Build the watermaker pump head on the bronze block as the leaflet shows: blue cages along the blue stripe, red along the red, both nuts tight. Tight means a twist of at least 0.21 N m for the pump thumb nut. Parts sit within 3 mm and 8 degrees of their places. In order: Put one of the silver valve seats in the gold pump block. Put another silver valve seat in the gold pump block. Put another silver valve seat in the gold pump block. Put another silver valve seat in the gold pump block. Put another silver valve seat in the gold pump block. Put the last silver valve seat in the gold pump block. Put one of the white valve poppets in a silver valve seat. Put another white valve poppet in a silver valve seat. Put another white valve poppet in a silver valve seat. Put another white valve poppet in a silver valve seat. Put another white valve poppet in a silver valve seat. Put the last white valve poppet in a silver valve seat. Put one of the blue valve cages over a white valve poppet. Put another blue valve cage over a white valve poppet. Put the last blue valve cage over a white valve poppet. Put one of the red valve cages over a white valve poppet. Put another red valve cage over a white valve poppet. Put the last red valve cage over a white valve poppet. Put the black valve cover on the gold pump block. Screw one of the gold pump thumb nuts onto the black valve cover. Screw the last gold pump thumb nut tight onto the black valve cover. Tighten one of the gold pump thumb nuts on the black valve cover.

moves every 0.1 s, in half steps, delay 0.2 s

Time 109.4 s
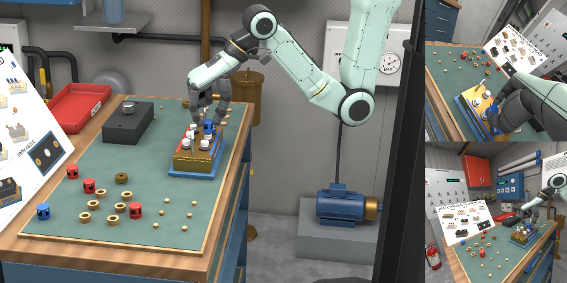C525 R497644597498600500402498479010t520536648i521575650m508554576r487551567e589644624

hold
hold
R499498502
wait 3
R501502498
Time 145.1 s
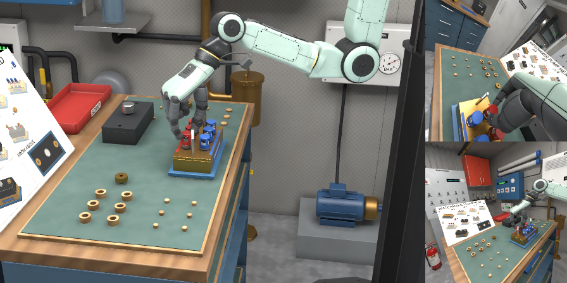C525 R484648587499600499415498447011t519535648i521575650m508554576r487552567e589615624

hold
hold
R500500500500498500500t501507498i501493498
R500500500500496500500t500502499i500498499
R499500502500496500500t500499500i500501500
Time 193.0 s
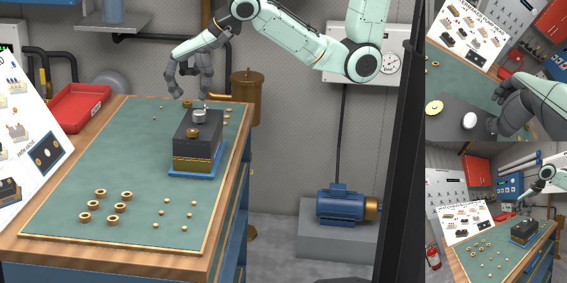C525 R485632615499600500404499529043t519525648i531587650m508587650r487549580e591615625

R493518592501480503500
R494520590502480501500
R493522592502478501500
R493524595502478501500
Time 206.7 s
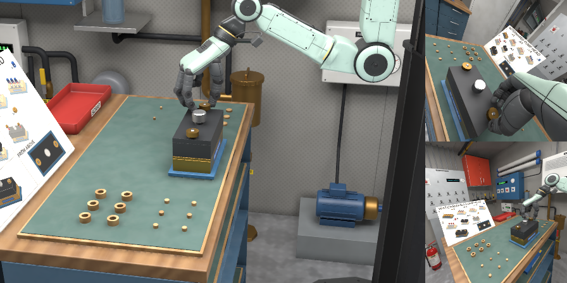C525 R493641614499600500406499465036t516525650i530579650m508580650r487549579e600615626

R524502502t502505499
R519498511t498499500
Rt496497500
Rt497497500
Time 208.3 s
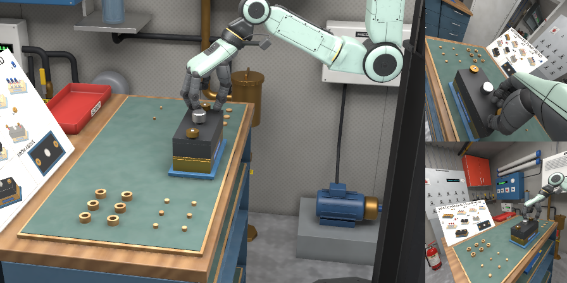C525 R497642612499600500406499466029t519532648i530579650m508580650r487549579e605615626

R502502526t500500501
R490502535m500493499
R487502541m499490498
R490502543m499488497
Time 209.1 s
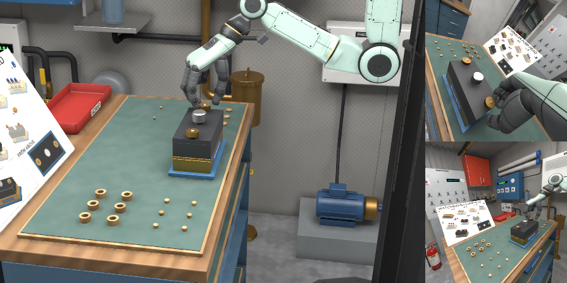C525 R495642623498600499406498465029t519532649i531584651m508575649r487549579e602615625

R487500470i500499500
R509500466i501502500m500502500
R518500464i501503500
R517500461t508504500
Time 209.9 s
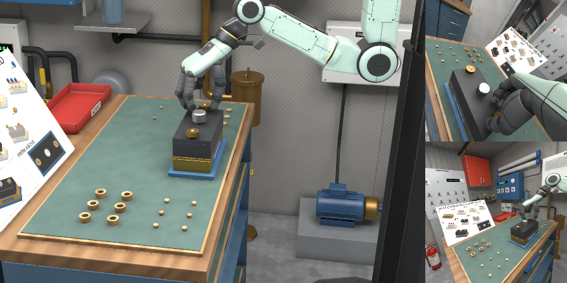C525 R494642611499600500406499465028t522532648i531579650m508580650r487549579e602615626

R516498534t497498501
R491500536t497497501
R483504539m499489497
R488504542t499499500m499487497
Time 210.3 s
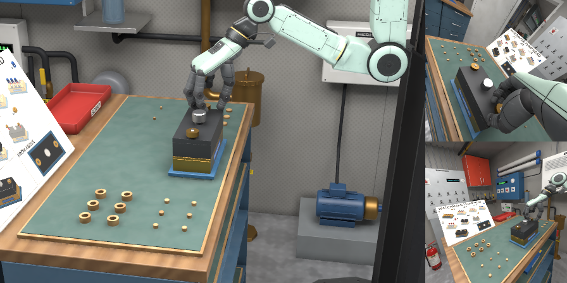C525 R498641616498600499406498465032t520534649i531579650m509589652r487549579e606615625

R494500545m499489497
R483500532i498492499m499495499
R458500502i497489498m500502501
R458500477i498491498
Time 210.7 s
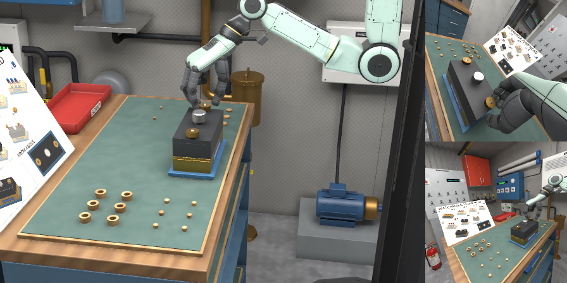C525 R495642623499600499406498465029t520533649i532585651m508576649r487549579e602615625

R486500467i500499500m501503501
R509500466i501502501m500502500
R518498464
R517500461t508504500
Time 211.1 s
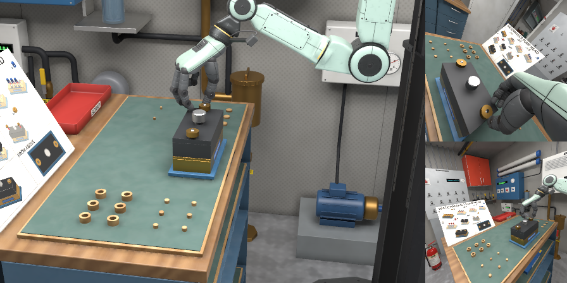C525 R490642618499600500406499466030t512529649i530578650m508579650r487549579e598615626

R511500456t511508500
R517502468t511511499
R540502497t507511498
R542500523t500502500
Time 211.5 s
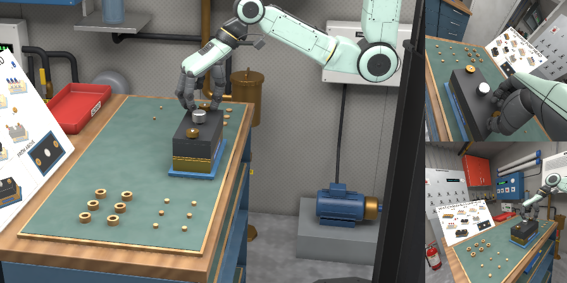C525 R494642611499600500406499465029t521532649i531579650m508580650r487549579e602615626

R516498534t497498500
R491500536
R482502540m499490498
R487504545m498487497
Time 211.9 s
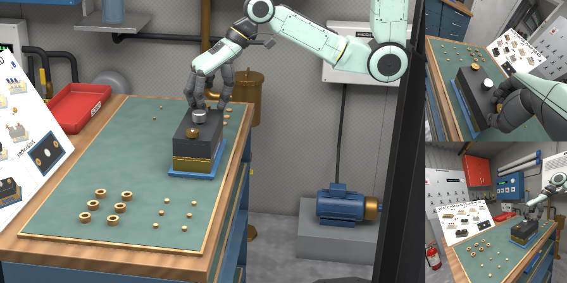C525 R498642616498600499406498465032t521533648i531579650m509589652r487549579e606615625

R493502546t499499500i499498499m499488496
R482500533i497493498m500492497
R457500504i497488498m500501501
R457500479i498491498m500504502
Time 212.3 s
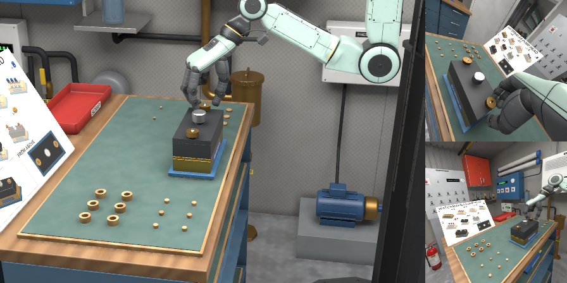C525 R495642623499600499406498465029t520532648i531585651m508575648r487549579e602615625

R486500467i500498500m500504502
R509500466i501502500
R518498464i501503501m500501500
R518498460t509502501
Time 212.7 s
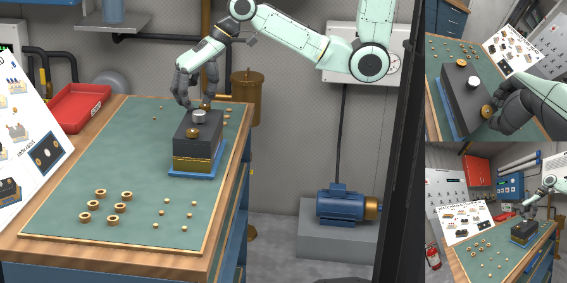C525 R490642619499600500406499466029t512530648i530578649m508579650r487549579e598615626

R514500453t514503502
R520500461t517505502
R528500483t521512501
R516500513t517513499
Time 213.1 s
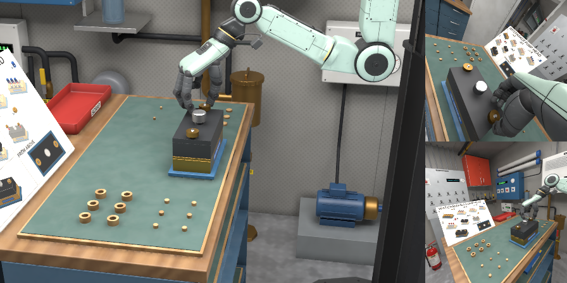C525 R494642612499600500406499465037t513524650i531580650m508580650r487549579e601615626

R499500536t505502500
R491500536t497498500
R494500519t493497500
R498500504t494498500
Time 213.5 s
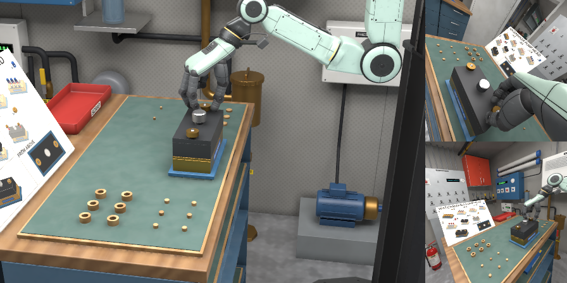C525 R495642617499600499406498465027t525534649i531580650m508580650r487549579e603615625

Rt496499500
Rt497500499
Rt500500499
R499500502
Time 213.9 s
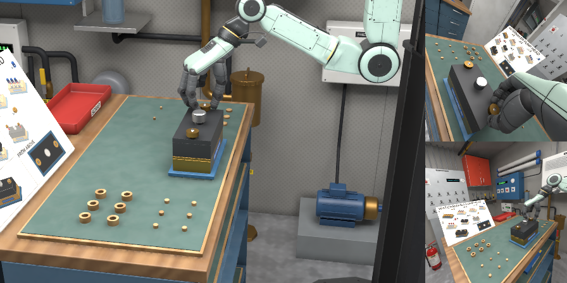C525 R495642617499600500406499465029t518532649i531580650m508580650r487549579e602615625

R498500499t501500500
R498500499
hold
hold
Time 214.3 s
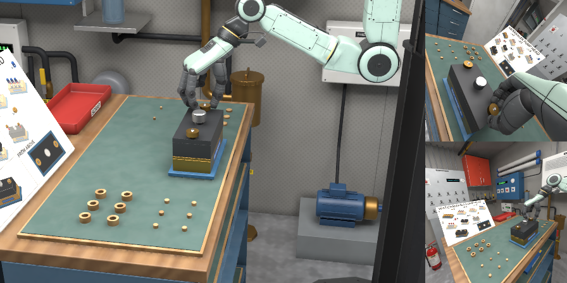C525 R494642617499600500406499465029t519532648i531580650m508580650r487549579e602615625

Rt501499500i500496500m500496500
R500500500499500502500i500492500m500493500
Ri500494500m500495500
Ri500494500m500495500
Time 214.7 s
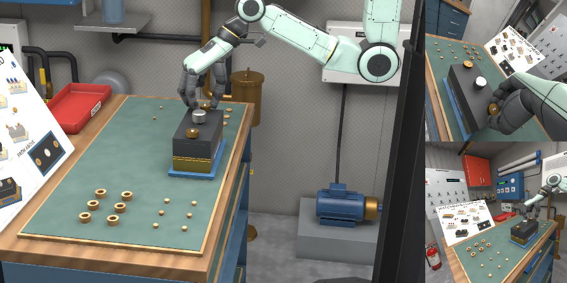C525 R494642618498600499406498466026t519531648i531576650m508576650r487549579e602615625

Rt500501500i499497499m500499499
R502500501500502500500t501509499i499494498m500496498r500500499
R502500501500516500500t501517496i498491496m500493496r500500496
R502500501500530500500t502524493i498487495m500489495
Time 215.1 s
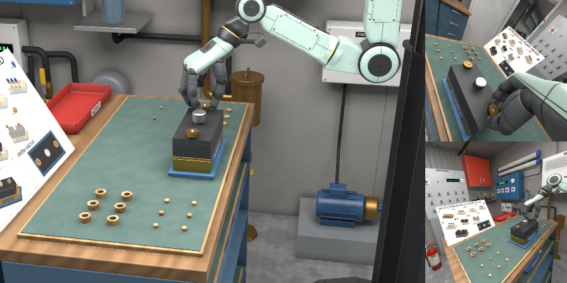C525 R494642617498600499406498466023t519532648i531574650m508573650r487549579e603615625

R502500501500536500500i498487495r500500497
R500498500500536500500t505523493m499489495r500500497
R499498502502536501500t507525492i497486495m499487494r500500497
R499498502502536501500r500500497
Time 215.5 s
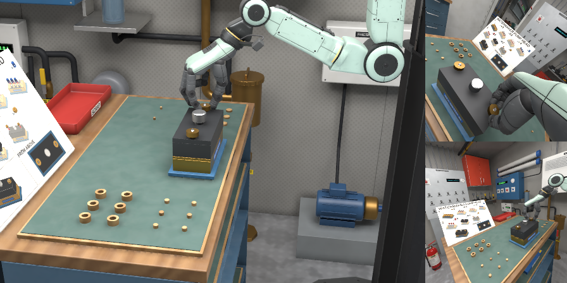C525 R494642617498600499400498490020t515534648i532572649m508573649r487549574e606615626

R500498500500536500500m499488495r500501497
R500498500500538500500t511525493r500501497
R500498500500538500500
R500498500500536500500t514525492r500501498
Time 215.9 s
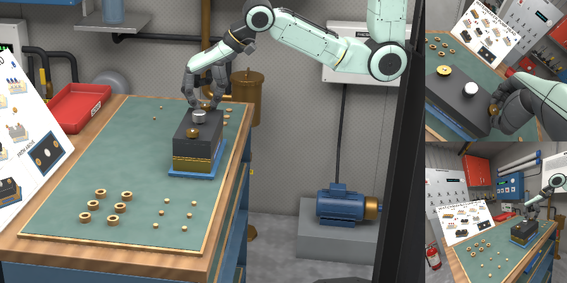C525 R494642617498600500402498518018t513534647i532572649m508572649r487550570e606615627

R500498500500536500500
R500498500500538500500
R499500497500538500500t516525492r500501499
R499500497501534498500
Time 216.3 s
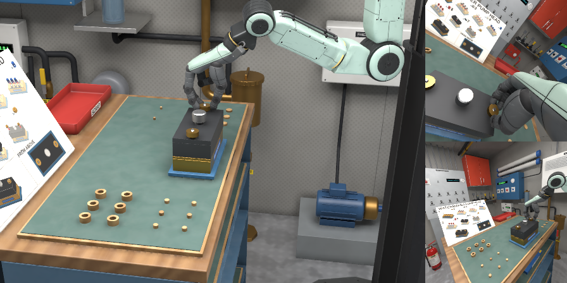C525 R495642618498600500410498544018t512535647i532572650m508571649r487551568e604615627

R498498499501522498500
hold
Rt516526492i496486495
hold
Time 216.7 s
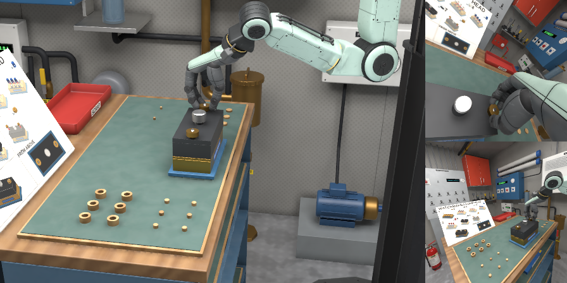C525 R494642617498600501419498558019t514534648i532572649m508572649r487552568e600615627

R498500499500504500500
R498500499500518500500
R498500499500532500500t517526491
R498500499500538500500
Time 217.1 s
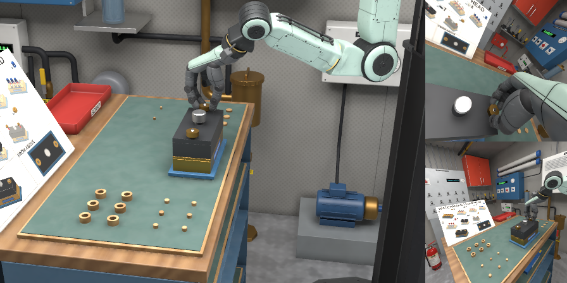C525 R495642618498600501421498562019t515534648i532572650m508572649r487552568e599615626

R496500498498536499500
R496500495500522500500
Rt518527491
hold
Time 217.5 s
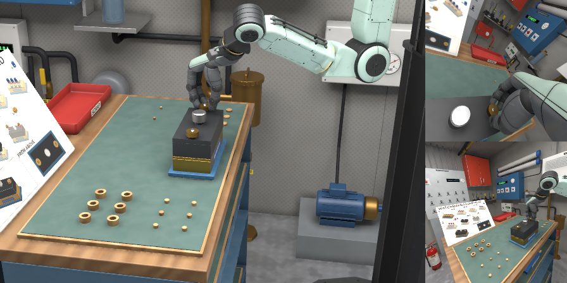C525 R495642618498600502437498578019t515534648i531572650m508570649r487552568e594615625

hold
R498500499500500500500
hold
Ri496484494
hold
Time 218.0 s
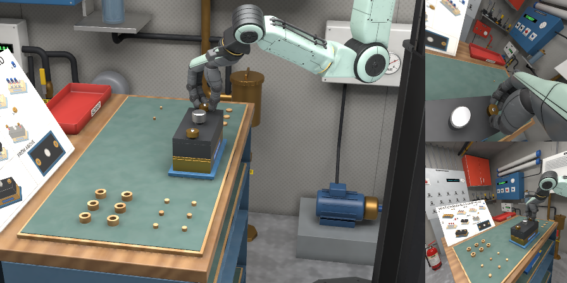C525 R495642618498600502437497577018t515534648i531573650m508570648r487552568e595615625

Rt512516496i498490497m500495498
R496500495498500499500t502503500i500498500m500499500
Rt500499500i501500500m500501500
R496500495i500501500
Rt502500500m500500499
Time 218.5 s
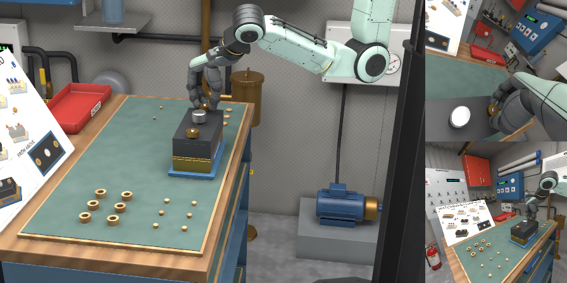C525 R495642618498600501436498577021t513532648i531574650m508571649r487552568e594615625

Rt502500500i500501500m500501500
R499500497501494498500t502497500i500504500m500503500
R498500499501480498500t504495500i500508500m500510500r500498505
R500502500500468500500t505496500m500511500r500499506
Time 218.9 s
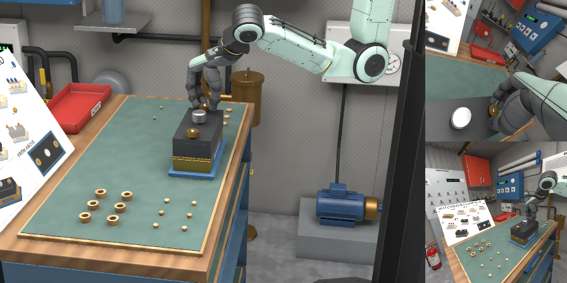C525 R494642618498600502435498576025t514530648i531576650m508574649r487552568e594615625

R502502501500464500500t504499501m501507501r500499506
R502500501500464500500t502502501m501501501r500499506
R500498500499464502500t501503500r500499505
R500500500499466502500m500499500r500499504
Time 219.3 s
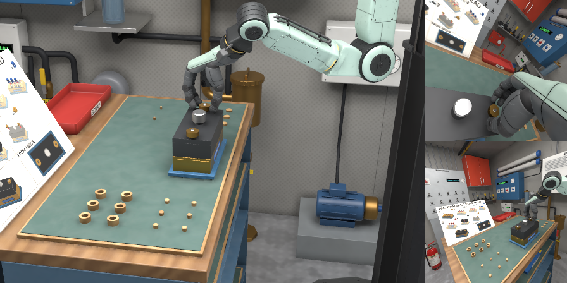C525 R494642618499600502418498557037t519527649i531582650m508584650r487549575e600615627

R500500500500466500500t500501500
R500500500500464500500
R500500500500464500500
R502500501500464500500
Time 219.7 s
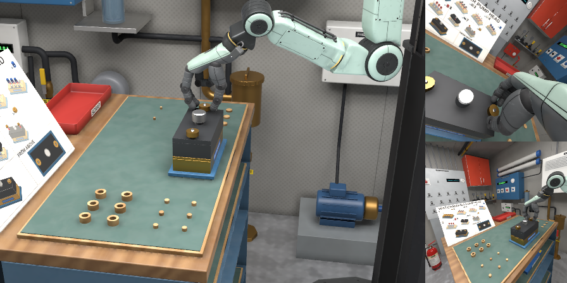C525 R494642617498600501405498532034t519529649i531582650m508583650r487548579e604615627

R500500500497464501500
R500500500497464501500
R500500500500466500500
R500500500500466500500
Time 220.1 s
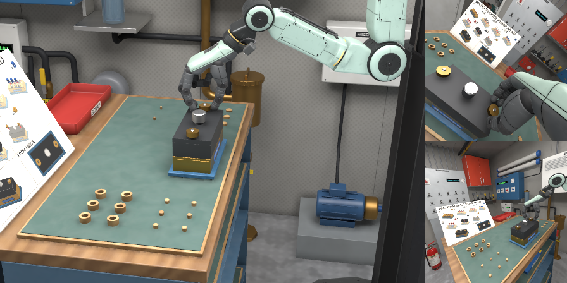C525 R494642617498600500400498504034t519529649i531582650m508583650r487548579e606615627

R500500500500464500500
R499500502500464500500
R499500502500468500500
R500498500500474500500
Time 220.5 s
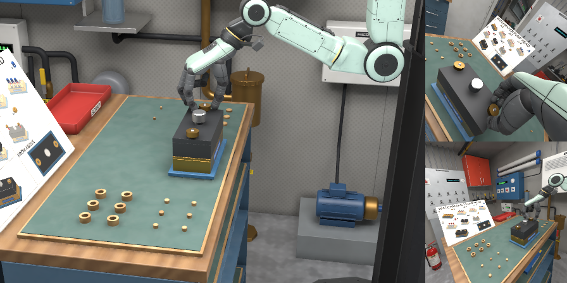C525 R494642617498600500403498477034t519530649i531582650m508583650r487548579e604615626

R500500500498486499500
R500500500
hold
hold
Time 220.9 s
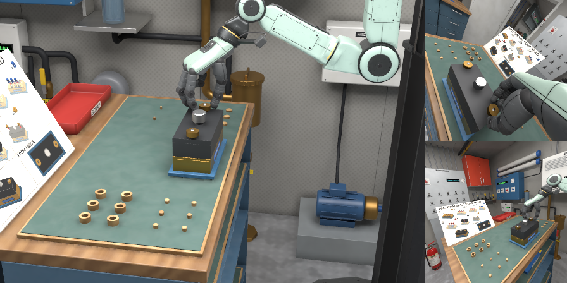C525 R494642617498600499406498465034t519530649i531582650m508583650r487548579e602615625

hold
hold
R501500498
hold
R501500498
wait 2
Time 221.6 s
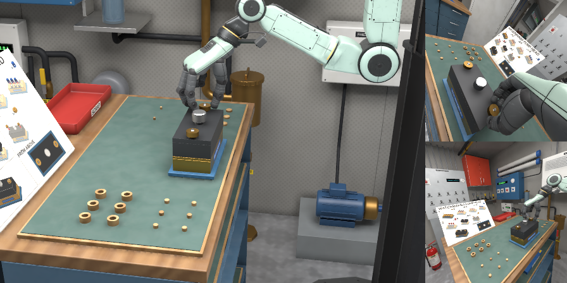C525 R494642617498600499406498466034t519530649i531582650m508583650r487548579e602615625

R500502500t500501500i500497500m500499500
Rt500505500i500494500m500495500
Rt500508500i500491500m500492500
Rt500503500m500490500
Rt500499500i499493500m500495500
R500500500500502500500t501507498i499496498m500498498
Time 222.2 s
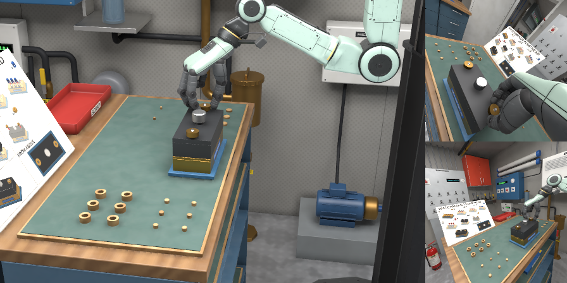C525 R495642617498600499406498466024t519533649i531575651m508576650r487548579e603615625

R500500500500516500500t502519495i498492497m499495497r500500498
R502500501500530500500t503529491i498488495m499490495r500500496
R502498501502534501500t503530490i498487495m499489495
R499498502502536501500i498486495m499488495r500500497
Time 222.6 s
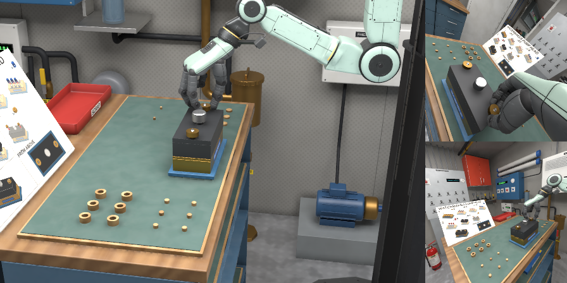C525 R495642617499600499404498474021t519534649i531573650m508574649r487549578e605615626

R497498501500536500500t506527491r500500497
R497498501499536502500r500500497
R498498504500538500500t509528491r500501497
R498498504500538500500t511528491m500487494r500501497
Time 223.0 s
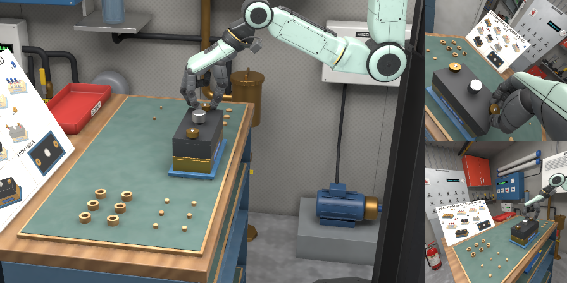C525 R495642617498600500400498500019t514535648i532571649m507575649r487549573e607615627

R499498502502538501500
R499498502502534501500t514528491r500501497
R499498502500522500500
Rt518528491m499486494r500501498
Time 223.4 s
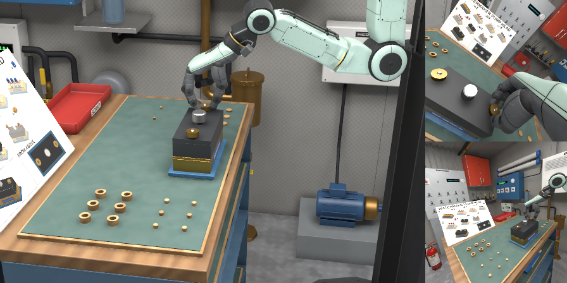C525 R495642617498600501404498528018t511536648i532571649m508575649r487550570e606615628

hold
Rt520528491i496488496r499501499
R498498504501506498500
R498498504501518498500
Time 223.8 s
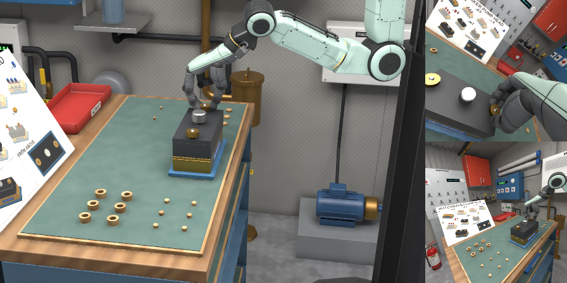C525 R495642617498600500406498533017t510536647i533571649m508575649r487551568e605615628

R499498502500532500500t521528490i496487495
R499498502500538500500
R499498502500536500500t522529490i495486495
R498498499500524500500
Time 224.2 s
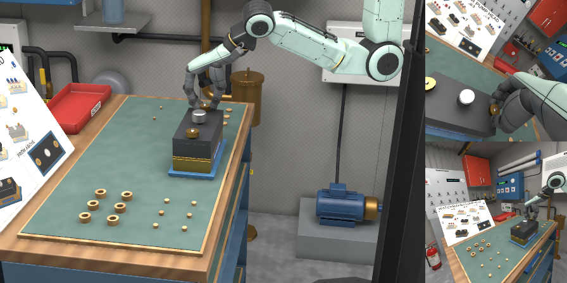C525 R495642617498600501412498547018t512536648i532572650m508574649r486552567e602615627

Ri496483494m500491497
hold
hold
R498500499500500500500i495482493m499491496
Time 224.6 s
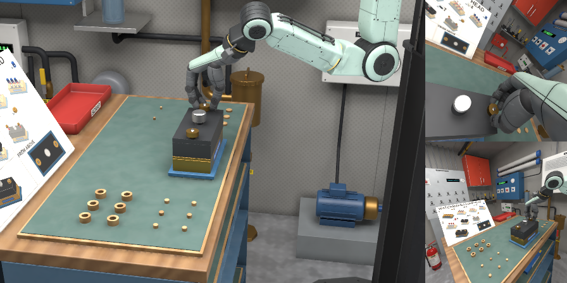C525 R495642618498600501419497558018t513536648i532574650m508572649r486552567e601615627

hold
hold
hold
hold
